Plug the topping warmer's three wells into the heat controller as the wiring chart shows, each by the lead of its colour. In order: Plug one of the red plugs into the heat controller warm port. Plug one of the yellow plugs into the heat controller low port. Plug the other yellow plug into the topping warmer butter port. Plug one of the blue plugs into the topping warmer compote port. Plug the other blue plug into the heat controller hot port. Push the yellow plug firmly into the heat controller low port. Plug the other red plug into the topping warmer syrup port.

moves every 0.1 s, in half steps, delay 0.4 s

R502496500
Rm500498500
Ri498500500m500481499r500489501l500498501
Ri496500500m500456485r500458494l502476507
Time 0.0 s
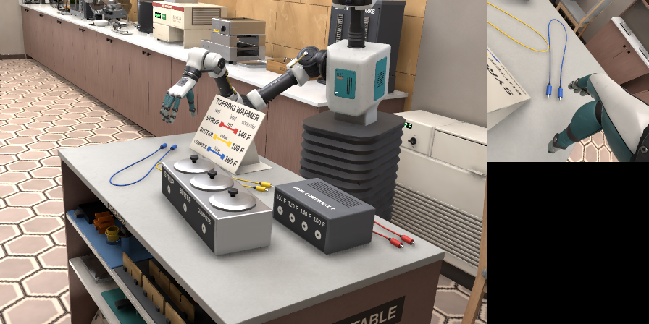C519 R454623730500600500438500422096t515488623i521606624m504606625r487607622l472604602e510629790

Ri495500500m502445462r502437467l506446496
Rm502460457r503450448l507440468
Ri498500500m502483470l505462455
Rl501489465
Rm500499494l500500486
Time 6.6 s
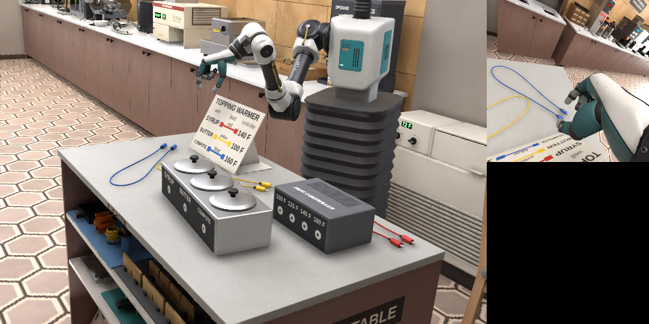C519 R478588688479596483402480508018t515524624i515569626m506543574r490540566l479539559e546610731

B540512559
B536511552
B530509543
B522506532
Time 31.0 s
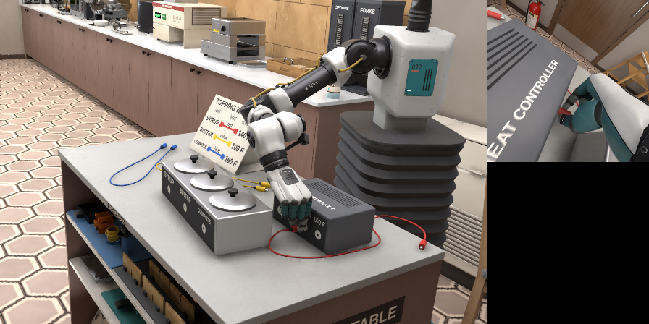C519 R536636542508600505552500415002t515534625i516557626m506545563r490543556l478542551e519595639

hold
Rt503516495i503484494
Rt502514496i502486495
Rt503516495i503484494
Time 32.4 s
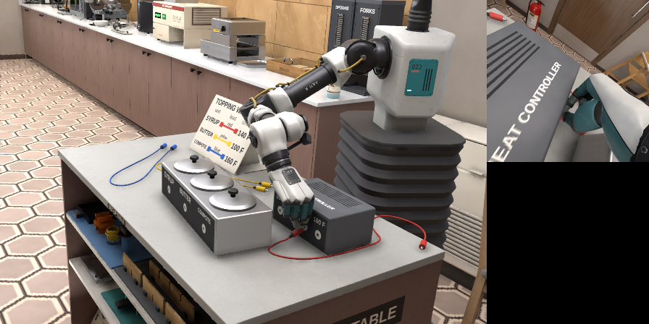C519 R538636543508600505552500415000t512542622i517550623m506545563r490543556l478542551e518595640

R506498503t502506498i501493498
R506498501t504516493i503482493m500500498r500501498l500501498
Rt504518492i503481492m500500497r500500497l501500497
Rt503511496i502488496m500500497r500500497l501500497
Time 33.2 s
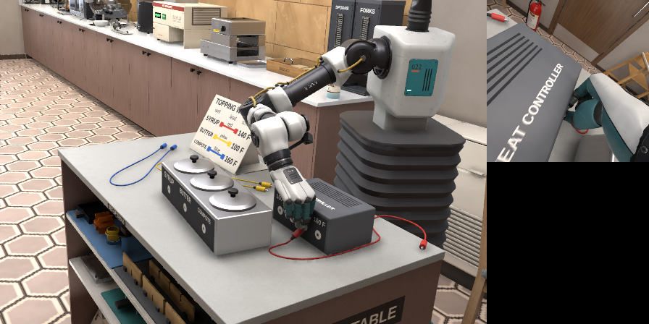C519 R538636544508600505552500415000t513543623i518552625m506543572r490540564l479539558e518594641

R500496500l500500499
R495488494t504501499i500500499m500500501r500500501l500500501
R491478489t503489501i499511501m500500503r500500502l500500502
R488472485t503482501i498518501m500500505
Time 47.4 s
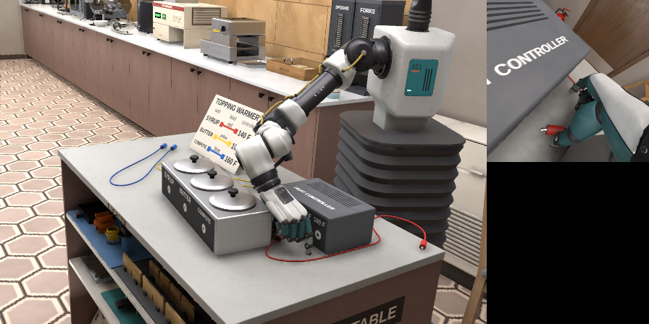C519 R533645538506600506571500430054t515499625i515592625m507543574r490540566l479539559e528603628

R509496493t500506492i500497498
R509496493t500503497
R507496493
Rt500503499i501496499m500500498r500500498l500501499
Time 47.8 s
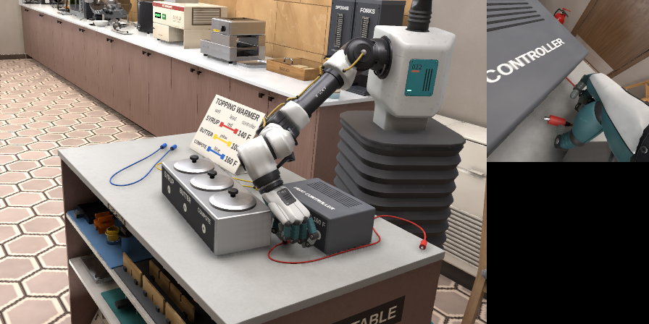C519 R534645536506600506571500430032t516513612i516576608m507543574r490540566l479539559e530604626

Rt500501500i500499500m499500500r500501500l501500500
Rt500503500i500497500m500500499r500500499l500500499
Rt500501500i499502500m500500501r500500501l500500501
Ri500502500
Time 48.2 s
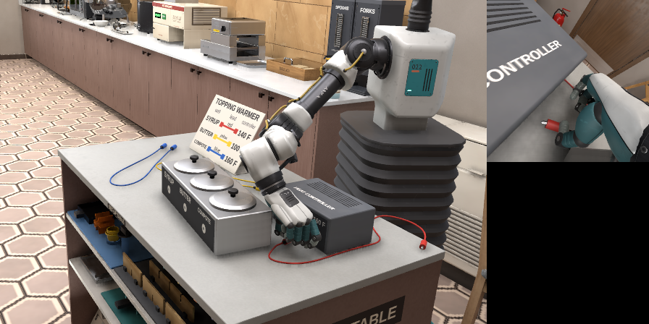C519 R536645534506600506571500430026t516518606i516574607m507543574r490540566l479539559e532604624

R502490502
R502480504t500499500
R503474506
R499476510
R496482517
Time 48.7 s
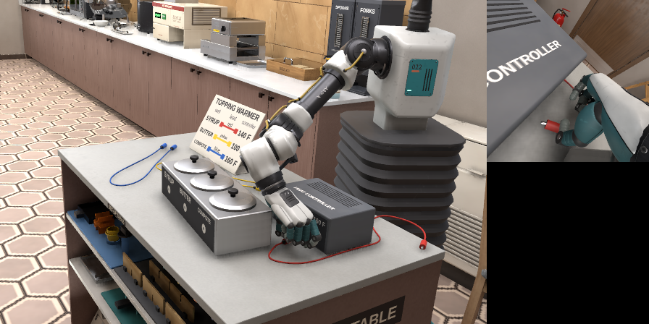C519 R536645535506600506571500430023t516520606i516574607m506543574r490540566l479539560e533604623

R491484525
R492488525
hold
hold
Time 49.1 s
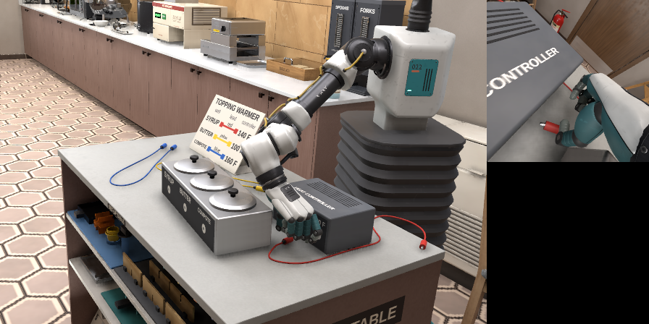C519 R536642535506600506571500430024t516520606i517574607m506543574r490540566l479539560e531603624

hold
hold
R509496491498500498500t500494503i499506504
R516494480494500497500t499490511i498514516
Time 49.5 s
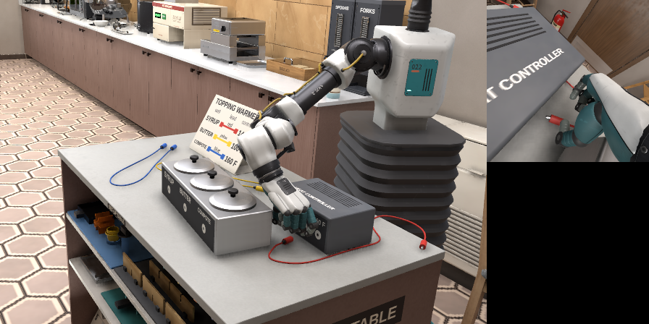C519 R534640539506600506571500430024t516519606i517574607m506543574r490540566l479539560e526601629

R520494478492500497500t500482517i499528516
R514494482494500497500t500474513i500524509
R509498489496500496500t502479505
R504504496496500498500t500490500
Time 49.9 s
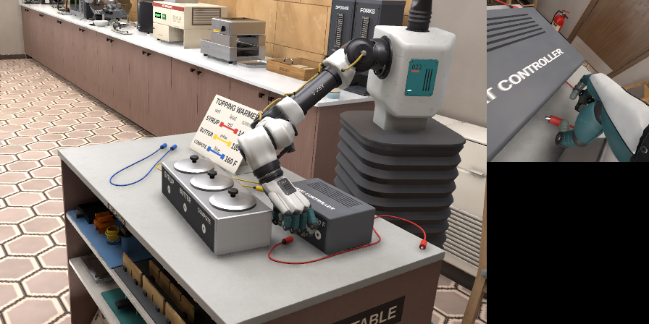C519 R534640538507600506571499430026t516518607i516576608m506543574r490540566l479539560e527601628

R502516502t499496499
R502522504
R502516502
R504506500
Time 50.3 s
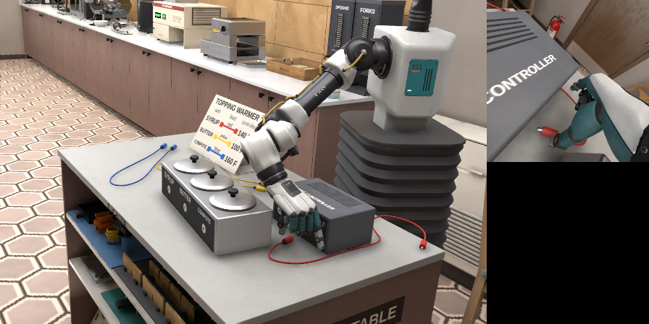C519 R537639534510600501571494430068t516491624i515605624m506543574r490540566l479539560e530602626

R504500496
R505498493
R505496489
R505494485
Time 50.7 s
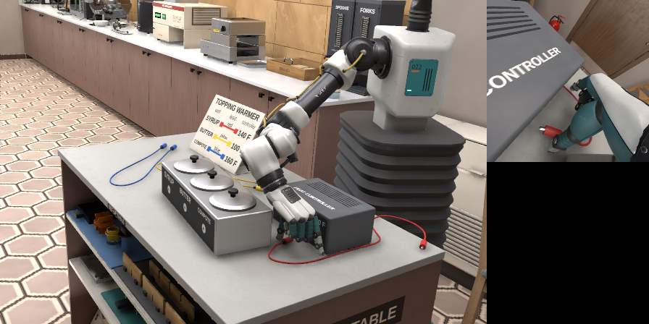C519 R537644534510600500571493430071t515488623i515605624m506543574r490540566l479539560e531604626

R506494481
R506496477
R508496475
R509494471
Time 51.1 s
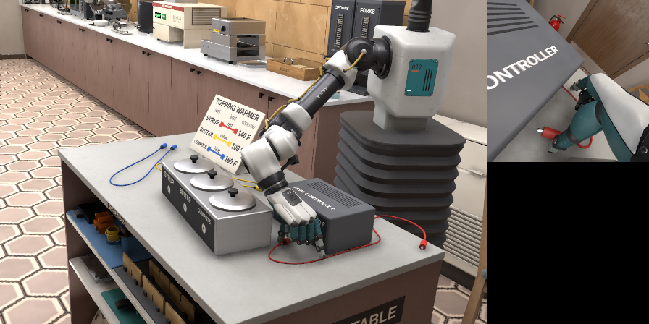C519 R538644532509600500571493430072t515488623i515605624m506543574r490540566l479539560e532605624

R509494467
R506496465
R508496463
R510494463
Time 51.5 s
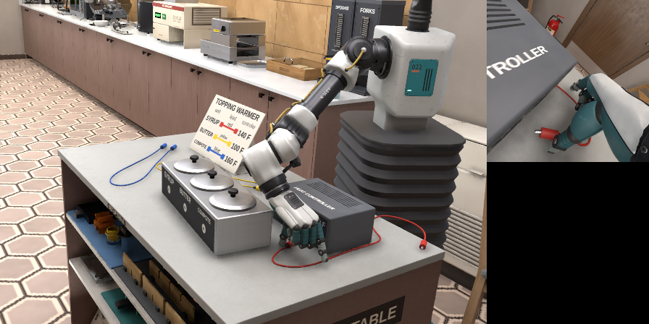C519 R539644527510600500571493430072t515487623i515605624m506543574r490540566l479539560e537605618

R508494475
R505496491
hold
hold
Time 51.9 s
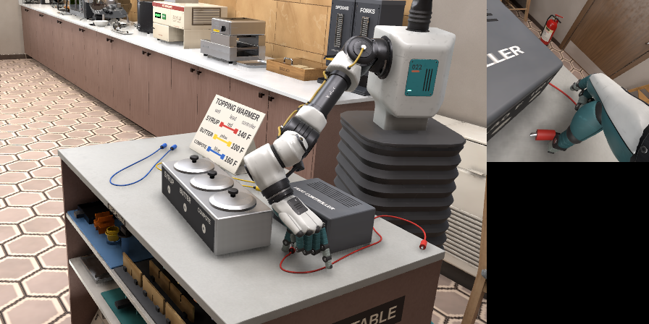C519 R540644520510600500571493430072t515487623i515605624m506543574r490540566l479539560e543603609

hold
hold
hold
hold
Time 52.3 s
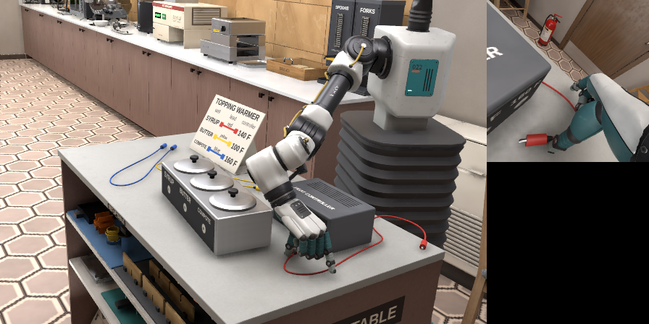C519 R541644516510600500571493430072t515487623i515605624m506543574r490540566l479539560e546601605

hold
hold
hold
hold
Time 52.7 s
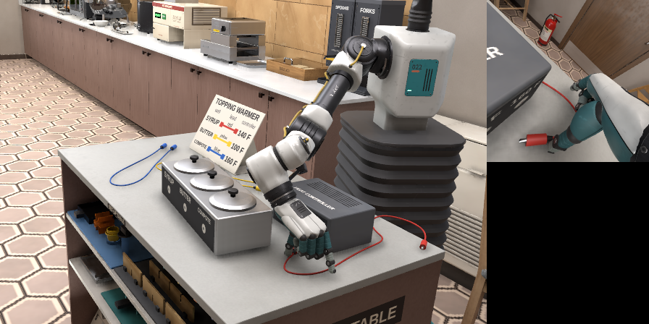C519 R541644516509600500571493430072t515487623i515605624m506543574r490540566l479539560e546601605

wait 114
R502488504
R502480504
R500474504
R498476504
R500482504
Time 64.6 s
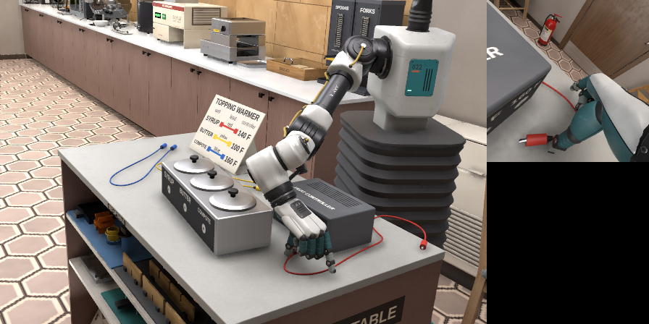C519 R541644516510600500571493430072t515487623i515605624m506543574r490540566l479539560e546601605

hold
hold
hold
R498496516500490502500t500507501i500497501
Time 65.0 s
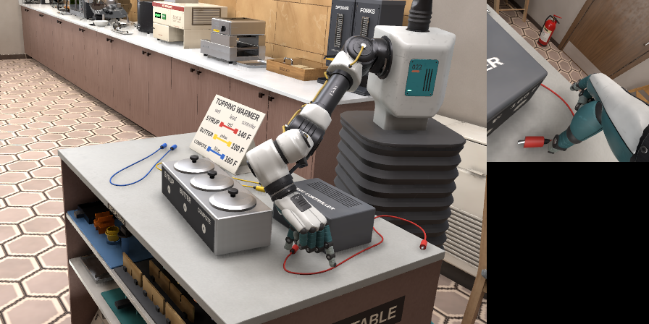C519 R540640516509600500571493430072t515487623i515605624m506543574r490540566l479539560e545600605

R495498531502480504500t500516501i500488501
R494500537504474504500t500516498i500488501
R495502535504474504500t500513494i500488497
R493502531503474506500t500512486i500489488
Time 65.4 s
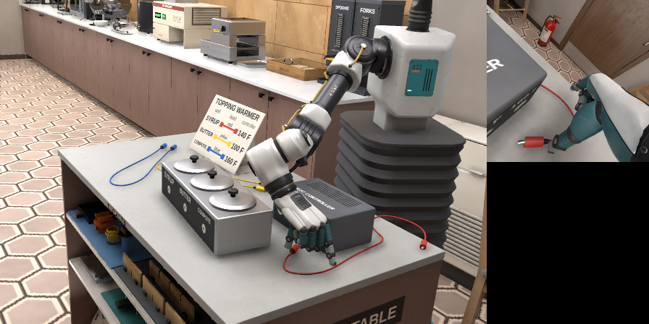C519 R541640517509600500572493431071t515488623i515605624m506543574r490540566l479539560e545600605

R491504529503474506500t501510486i501487483
R491506527502476504500t501511489i501490486
R491510527502478502500t501512495i501490494
R491516525500480500500t500508498i501491499
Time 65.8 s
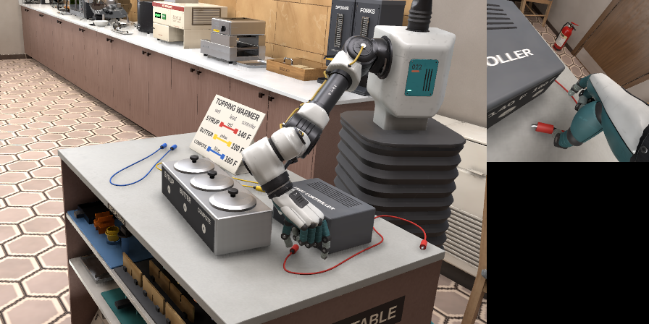C519 R539640523506600504583497444043t515507620i515588624m506543574r490540566l479539560e543600606

R490518521500482500500t500503499i500495500
R493512515i500497500
R501502508500496500500
Rt500502500
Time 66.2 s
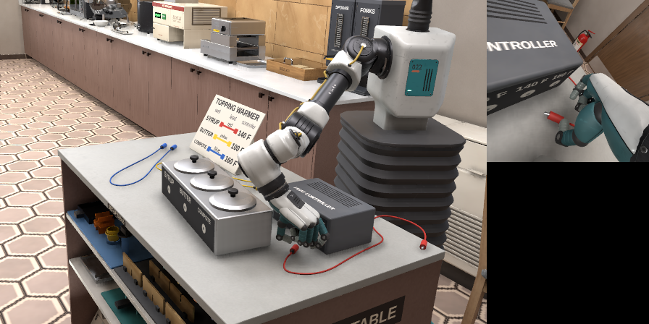C519 R536643528503600506591500459021t517522607i516573608m506543574r490540566l479539560e543599605

Rt500501500i500497499m500500499l500500499
Rt500502500i500499499m500501500l501500500
R500500502t501501500
R498504502i500501500m500500501
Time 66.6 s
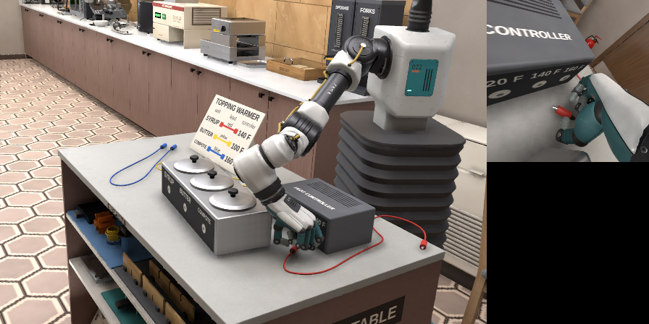C519 R535646530503600506594499465017t517524606i517569608m506543574r490540566l479539560e543598605

R498508502
R498508504
R500508504
R502508502
R504504502
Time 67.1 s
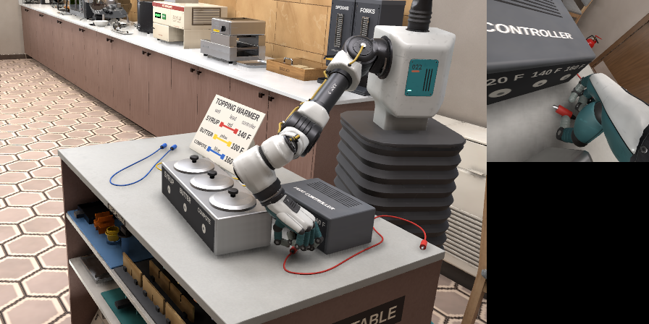C519 R535646530503600506594499465015t517526606i517568607m506544574r490540566l479539560e543598605

hold
R502496504
hold
hold
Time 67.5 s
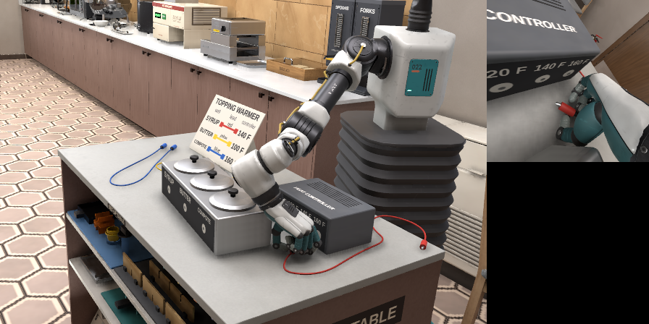C519 R534649530503600506594499465015t517526606i517568607m506544575r490540566l479539560e544598604

hold
Rt500505500i500495500
hold
Ri501495500
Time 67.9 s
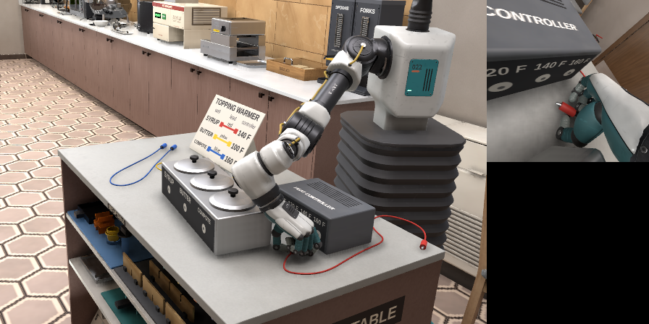C519 R535649530503600506594499465015t517526606i517568607m506544575r490540566l479539560e544598604

Rt500502500i501495500
Ri501495500
Rt500502500i500495500
Rt500503500i500495500
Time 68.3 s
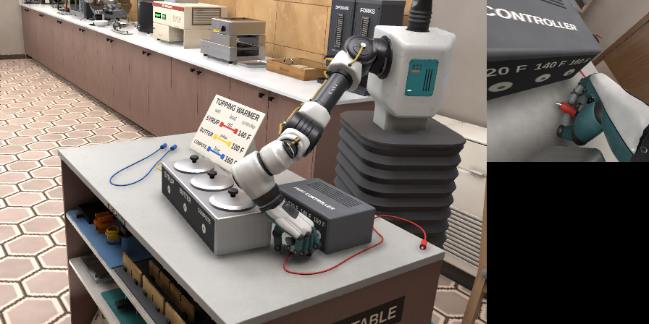C519 R535649530503600506594499465009t517530606i518564608m506543574r490540566l479539560e544598604

Rt500500499i500499499
Rt501502498i501498498m500500498r500500498l500500498
Ri501497498m500500497r500500497
Rt500504499m500500497l500500497
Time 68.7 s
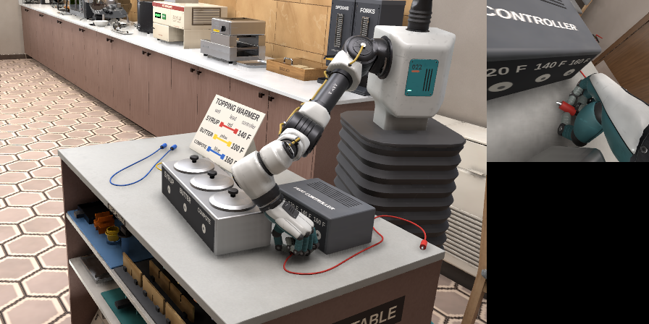C519 R535649530503600506594499465005t517531607i518559608m506543574r490540566l479539560e544598604

Ri500496499m500500497r500500497
Rm500500497r500500497l500500498
Rm500500497r500500497l500500498
Rm500500497r500500497l500500498
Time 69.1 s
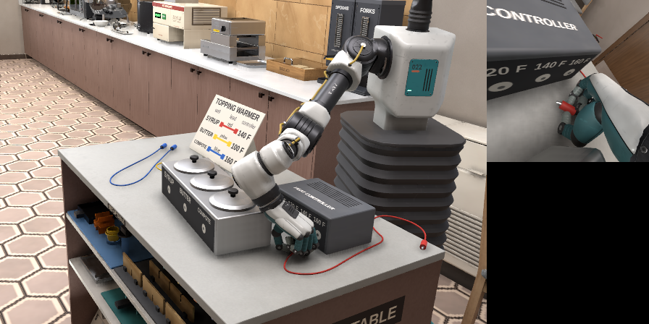C519 R534649530503600506594499465003t518533606i519558607m506544572r490540564l479539558e544598604

Ri501495498m500500497r500501498l500501498
Rt501507497i502492496
Rt501512494i502487493m500501498r499501499l500501499
Rt501513493i502487492m500501498r499501498l500501498
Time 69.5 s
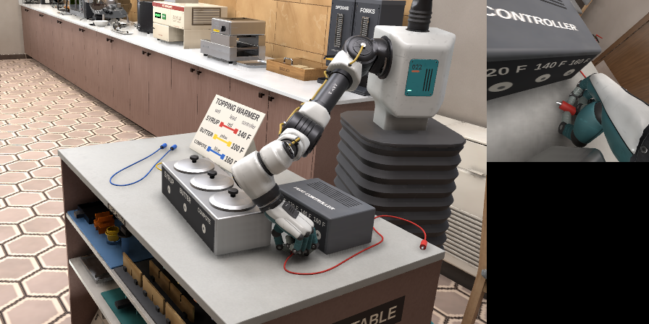C519 R535649530503600506594499465003t518533606i518558608m506544568r490540560l479539555e544598604

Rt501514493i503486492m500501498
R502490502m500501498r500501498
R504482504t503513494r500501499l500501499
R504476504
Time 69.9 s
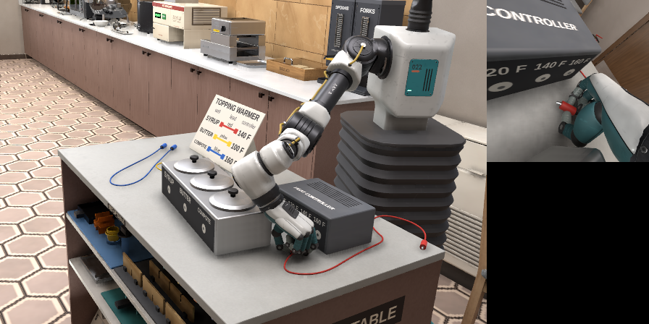C519 R535649530503600506594499465002t517534606i518557608m506544565r490541558l479541553e544598604

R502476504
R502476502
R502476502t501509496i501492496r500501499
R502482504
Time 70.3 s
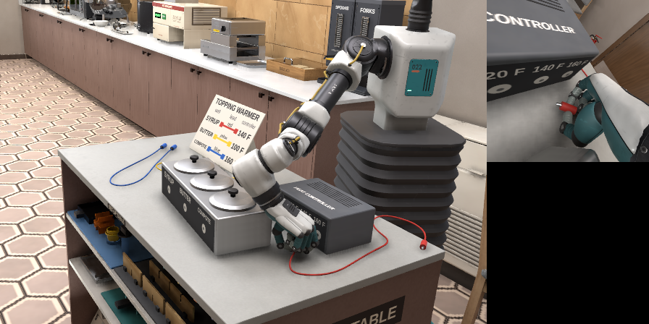C519 R535648530503600506594499465002t516534606i519557608m506545563r490542556l478542551e543598604

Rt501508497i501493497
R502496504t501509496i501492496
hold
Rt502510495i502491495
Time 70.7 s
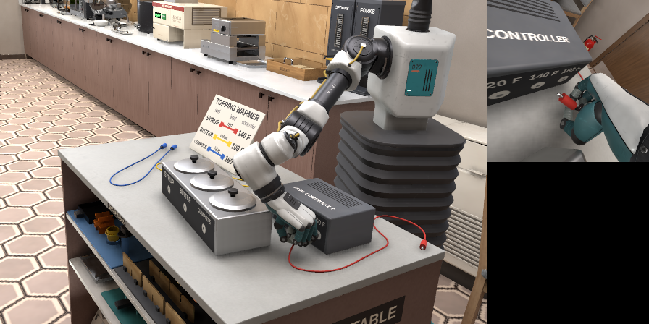C519 R535644530503600506594499465000t518540604i520550605m506545563r490543556l478542551e543598605

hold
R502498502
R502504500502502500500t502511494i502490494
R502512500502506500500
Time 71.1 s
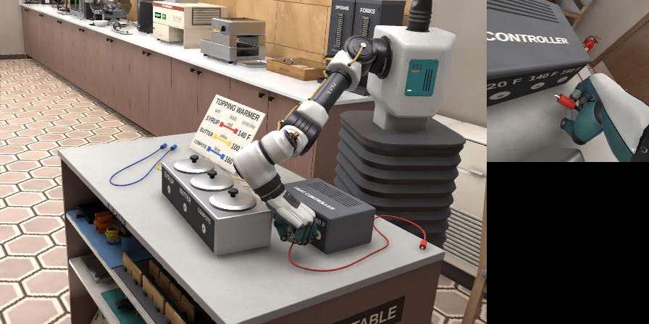C519 R535643530503600506594499465000t517540605i519550606m506545563r490543556l478542551e542598605

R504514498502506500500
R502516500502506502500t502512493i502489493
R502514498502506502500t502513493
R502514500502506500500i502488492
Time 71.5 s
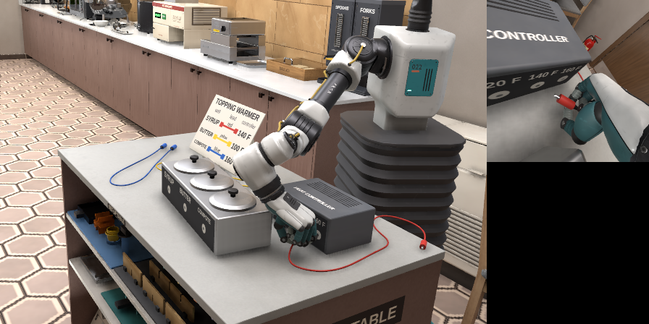C519 R535645530503600507593499464000t517540605i520550607m506545563r490543556l478542551e543597604

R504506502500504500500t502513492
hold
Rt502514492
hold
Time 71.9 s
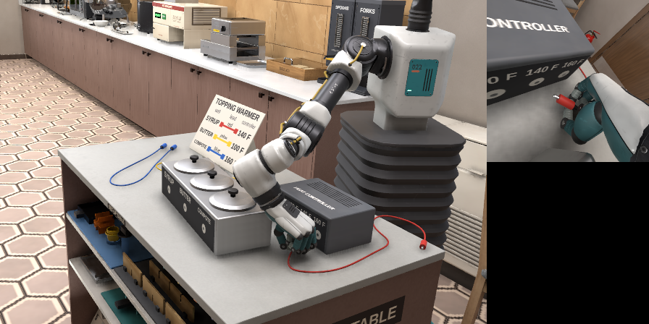C519 R535649529503600508592500460000t517540606i520550607m506545563r490543556l478542551e544598603

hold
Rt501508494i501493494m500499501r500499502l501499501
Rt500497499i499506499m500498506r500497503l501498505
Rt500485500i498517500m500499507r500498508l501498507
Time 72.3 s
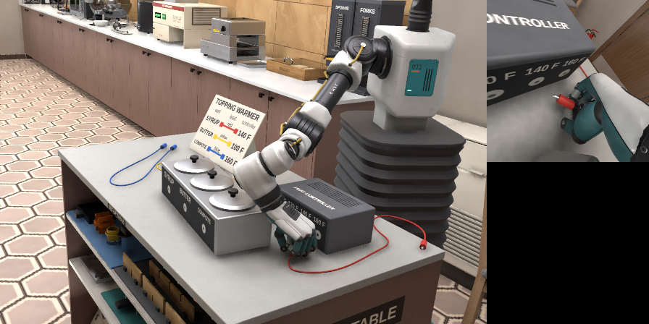C519 R535649529503600508591500459000t517541606i520550607m506545563r490543556l478542551e544598604

Rt499483501i497519501r500499505l500499504
Rt499487502i497515501m500500508r500500503
Rt500495500i499506500m500500505r500500502l500500502
Rl500500502
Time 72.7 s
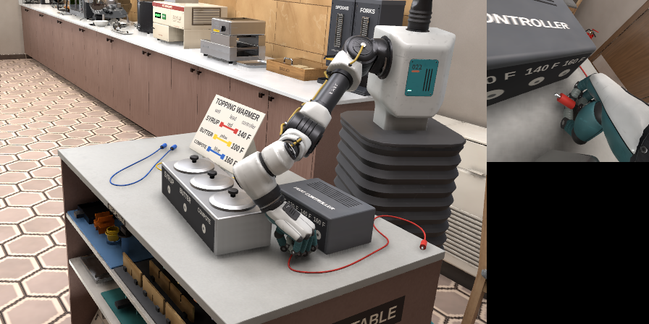C519 R535649529503600508591500459000t517540605i520553606m507544566r490541558l479540554e544598604

Ri500499500r500500502
Rr500500502l500499501
hold
hold
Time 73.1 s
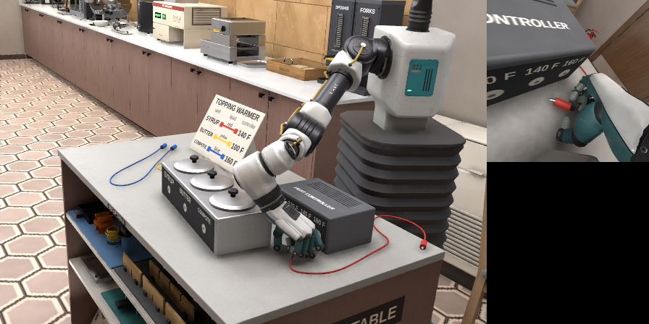C519 R535649529503600508591500459018t517524606i517571607m506544574r490540564l479540558e544598604

R501494508500504500500t500501500i500499500
R501492512498506498500t500503499i501497499m500500498r500500499l501500499
R504492516t500501500i500499500m500500499r500499500l501500500
R505496514500502500500t500503499i500497499m500500498r500500498l500500499
R505500512500502500500t500500501i500499500m500500501r500500501l500500501
R505502508t500502500i500497500m500500499r500501499l500500499
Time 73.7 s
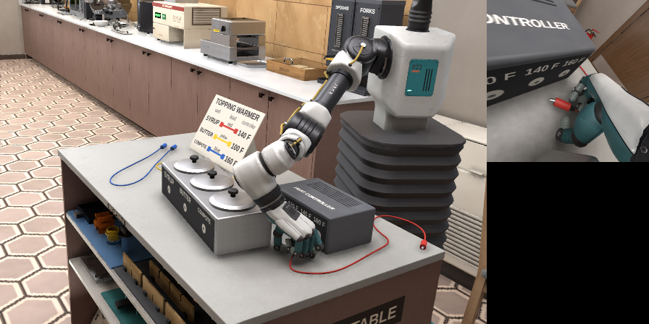C519 R535649529504600508591500458018t517524606i517570607m506544575r490540566l478539560e544599604

R503502506t500500501i500500501m500500501r500500501l500500501
Rt500499501i500501501
hold
hold
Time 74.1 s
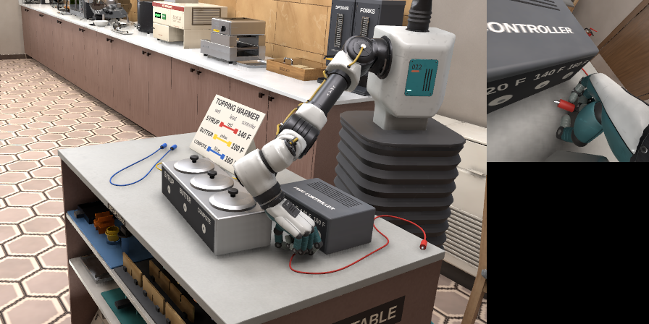C519 R536649532504600508590500456013t517527606i517567607m507544573r490540565l479539559e542601609

hold
hold
Rt500504500i500496500
hold
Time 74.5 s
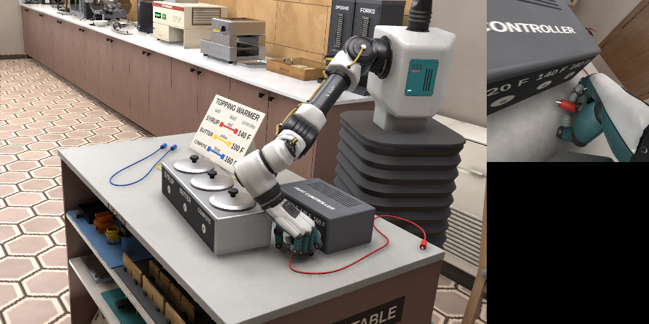C519 R536649532504600507590499455013t517527606i517567607m507544574r490540566l479539560e541601609

R502498504i500495500
R502492504t500503500i500495500
R502484504
R502478502t500502500i500495500
R502476502t500502500i500495500
